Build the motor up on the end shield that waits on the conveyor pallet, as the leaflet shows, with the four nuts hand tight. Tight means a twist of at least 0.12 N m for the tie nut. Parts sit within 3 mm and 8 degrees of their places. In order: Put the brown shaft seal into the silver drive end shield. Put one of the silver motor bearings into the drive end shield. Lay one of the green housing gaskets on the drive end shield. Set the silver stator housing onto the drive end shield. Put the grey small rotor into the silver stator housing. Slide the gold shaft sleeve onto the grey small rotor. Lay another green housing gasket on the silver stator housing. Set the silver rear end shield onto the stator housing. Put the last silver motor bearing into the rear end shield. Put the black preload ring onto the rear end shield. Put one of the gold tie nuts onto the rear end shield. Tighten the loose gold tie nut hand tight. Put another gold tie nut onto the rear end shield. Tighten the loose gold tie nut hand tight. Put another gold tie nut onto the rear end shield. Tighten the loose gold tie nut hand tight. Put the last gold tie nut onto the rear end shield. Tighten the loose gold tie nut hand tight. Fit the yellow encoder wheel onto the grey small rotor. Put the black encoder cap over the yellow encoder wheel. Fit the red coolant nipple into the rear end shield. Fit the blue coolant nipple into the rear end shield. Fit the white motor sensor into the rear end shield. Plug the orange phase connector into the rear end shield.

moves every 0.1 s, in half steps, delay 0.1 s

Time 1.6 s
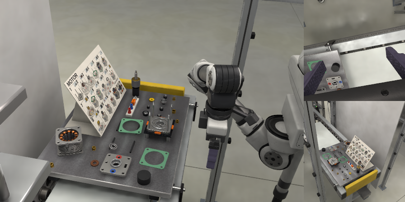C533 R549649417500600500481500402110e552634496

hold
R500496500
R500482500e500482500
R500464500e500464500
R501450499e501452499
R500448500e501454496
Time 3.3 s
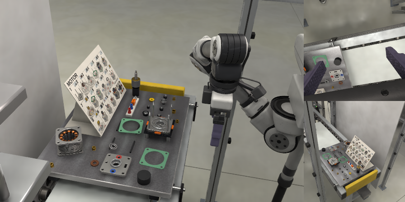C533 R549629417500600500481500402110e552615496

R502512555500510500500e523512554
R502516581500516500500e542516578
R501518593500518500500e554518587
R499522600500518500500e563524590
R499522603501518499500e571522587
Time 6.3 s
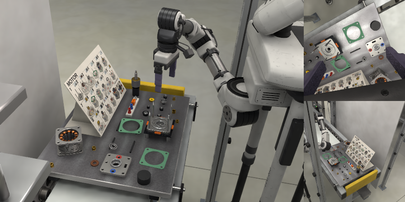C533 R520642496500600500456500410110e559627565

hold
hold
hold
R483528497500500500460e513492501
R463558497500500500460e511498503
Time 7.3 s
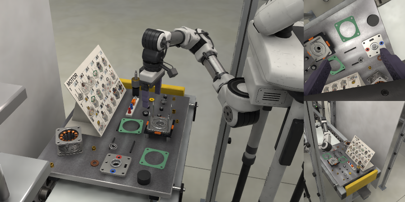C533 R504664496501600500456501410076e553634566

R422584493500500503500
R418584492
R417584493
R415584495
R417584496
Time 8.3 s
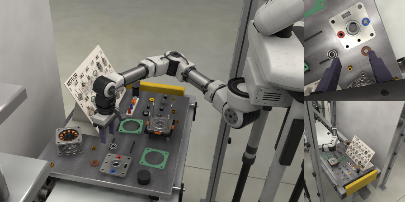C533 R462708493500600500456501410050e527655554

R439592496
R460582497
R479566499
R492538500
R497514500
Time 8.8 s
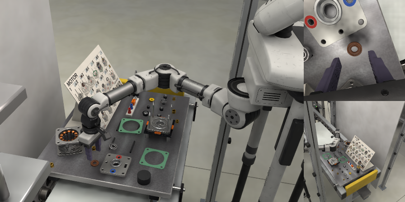C533 R451727493500600500456500410050e522664549

R500502500
hold
R500502500
R500520500
R501538501
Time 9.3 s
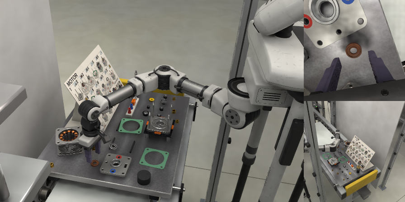C533 R451731493500600500456500410050e522665549

R501542501
R500534500
R500520497
hold
hold
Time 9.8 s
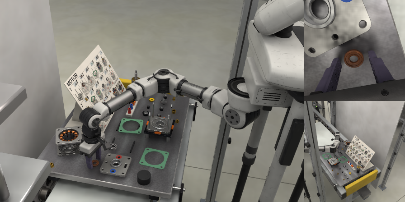C533 R451738493500600500456500410050e522669549

hold
R500498500500500500460
R500500500500500500460
R500500500500500500460
R500500500500500500460
R500500500500500500466
hold
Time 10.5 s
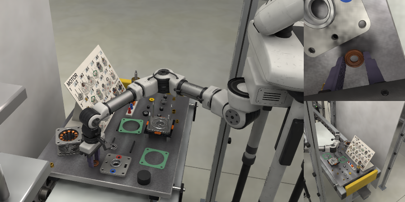C533 R451738493500600500456500410033e522669548

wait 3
R504470501
R510440507500498500500
R528422522500496500500
R547424538499494499500
R564430552499494499500
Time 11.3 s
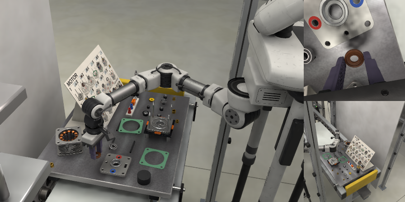C533 R455726496499600500458500409033e524663551

R571436559500492497500
R577442562501492499500e577476556
R580446562501492499500
R581448563500492500500
R582450565499492499500
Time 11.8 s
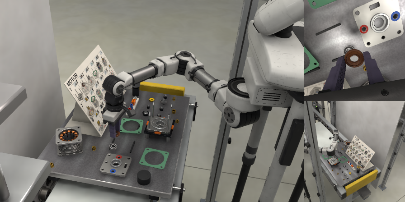C533 R476708513499600500465500406033e548654569

R584458566500492497500
R582466565500490497500
R582472565500490497500
R582474567500492500500
R587476569500492500500
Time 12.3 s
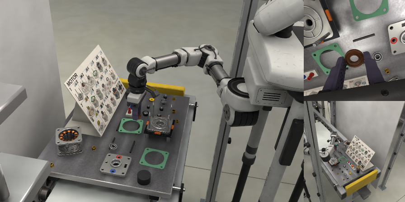C533 R498699530499600500472500404033e575652577

R590480569500492500500
R587490569500492497500
R578504563500492497500e607488494
R555528543e582486491
R533550524500496500500
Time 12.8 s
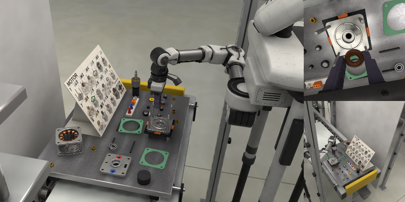C533 R518699546500600500479500402033e602651578

R513578510
R501594504
R497588500
R497566497
R499536499
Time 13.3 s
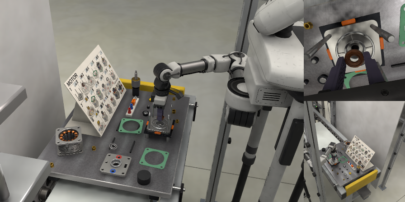C533 R520719547500600500480500402033e605661578

hold
hold
hold
hold
R501508499
R503516500
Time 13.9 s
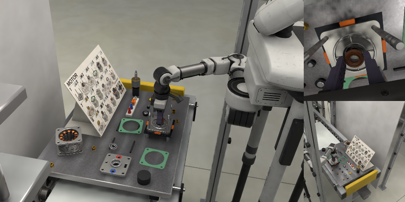C533 R520721547500600500480500402033e605662578

R501518499
R501516499
hold
hold
hold
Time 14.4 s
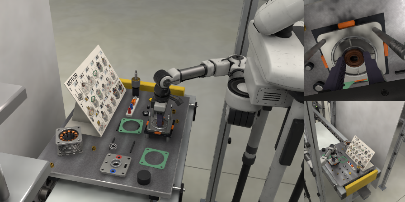C533 R520724546499600500480500402033e605664578

R500504500500500500514
R500504500500500500510
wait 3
R500504500
hold
hold
R500472500500500500506
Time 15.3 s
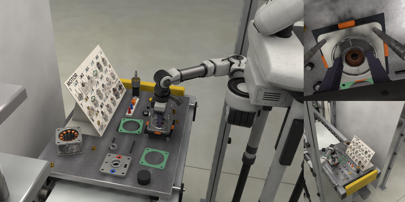C533 R520724546499600500480500402044e605664578

R500436500
R503402500
R501392499
R490404493
R473426485501500504500
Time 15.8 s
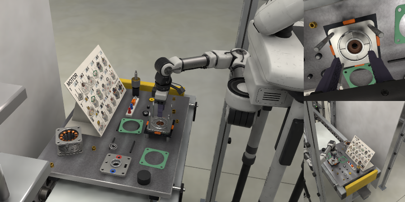C533 R520707546499600500480500402050e605655577

R446456469501500510500
R425484454503502514500
R409512444504502518500
R403530441504502518500
R402542440504502518500
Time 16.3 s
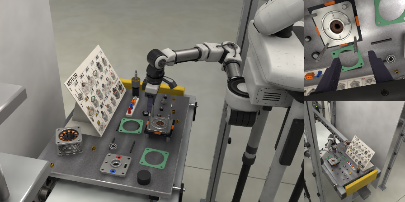C533 R505697537490599503479501402050e591649578

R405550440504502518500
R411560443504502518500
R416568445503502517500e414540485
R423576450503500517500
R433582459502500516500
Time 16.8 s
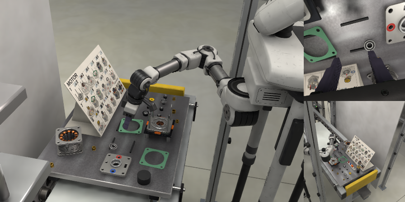C533 R481711522475597507477501403050e566654576

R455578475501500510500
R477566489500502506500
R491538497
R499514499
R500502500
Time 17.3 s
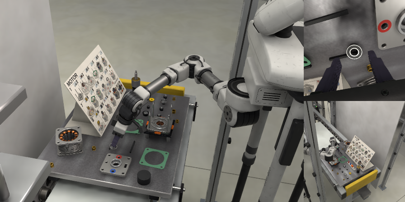C533 R471728516468595508476500403050e556663573

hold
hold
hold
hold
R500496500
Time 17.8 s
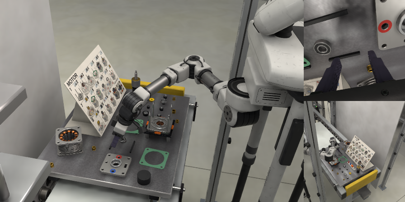C533 R471728516468594508476500403050e556664573

R506480500
R511466503499500496500
R514472520497500486500
R516488535494500475500
R519508547493500468500
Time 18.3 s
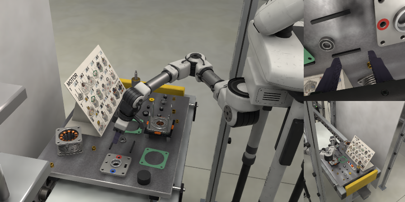C533 R473723518472596507476500403050e557660573

R520520548493500468500
R517528545494500472500
R513530535494500477500
R507520521497500486500
R501508507
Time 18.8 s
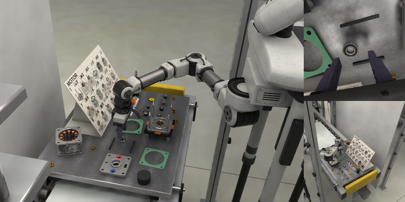C533 R477728529497600501476500403050e557661573

hold
R500500500500500500500
hold
R500504500
R501520501e501518501
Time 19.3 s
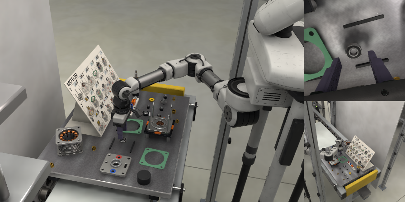C533 R478729530500600500477500403050e557661573

R501536501
R501542501
R500534500
R500520500
hold
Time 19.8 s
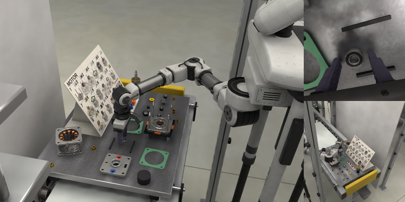C533 R478738530500600500477500403050e557667573

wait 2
R500498500500500500460
R500498500500500500460
R500500500500500500460
hold
R500500500500500500465
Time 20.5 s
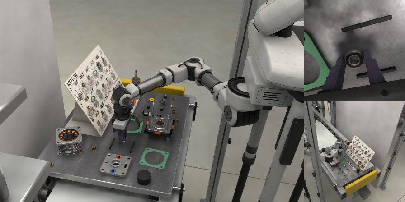C533 R478737530500600500477500403034e557666573

hold
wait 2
R501468499
R506432500
R516404507
R528396514
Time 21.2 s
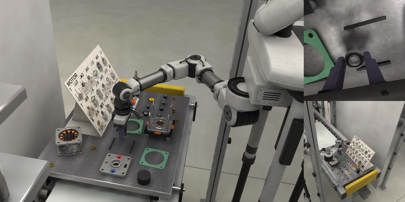C533 R479726531500600500477500403034e559660574

R544396518
R558402521499498499500
R574412525
R585424531
R594438536501498499500
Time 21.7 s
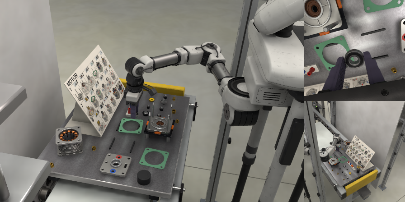C533 R495701536499600500477500403034e577648577

R596452539
R596474539499498499500
R591498536499498499500
R567530526
R538558515
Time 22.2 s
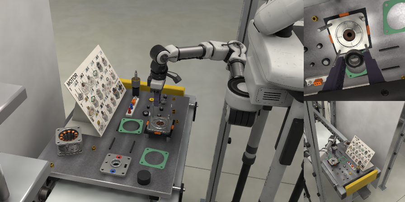C533 R517696545499600500479500402034e599647577

R517588506
R504602501
R500588500500498500500
R496562501
R496532501
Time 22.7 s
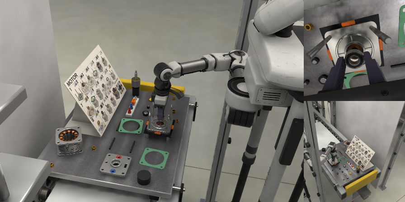C533 R520717546500600500480500402034e605658578

R499512501
hold
hold
R501508499
R501520496
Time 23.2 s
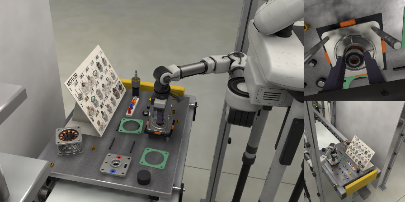C533 R520720547500600500480500402034e605660578

R501522496e501520504
R501518499
hold
R500506500
hold
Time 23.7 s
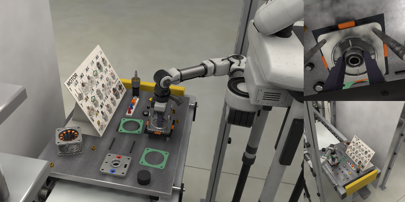C533 R520724546500600500480500402034e605663578

hold
R501502499500500500515
R501502499500500500509
hold
hold
hold
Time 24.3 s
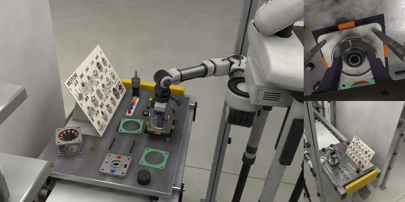C533 R520724546500600500480500402049e605664578

hold
hold
hold
R500468500500500500540
R499432499500500500540
R501404499500500500540
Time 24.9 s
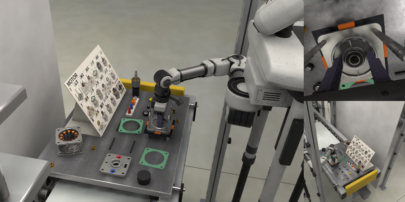C533 R520720546500600500480500402043e605660578

R500396497500500500540
R499398487500500500540
R496410470500502500540
R491434441500504500527
R487462414499504499500
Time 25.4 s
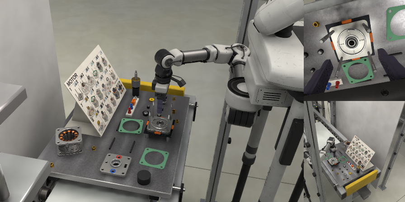C533 R520697543499600501480500402085e603649577

R482494398499504499500
R482520395500504500500
R484548403500504500500
R482566412500504500500
R484582428497504500500
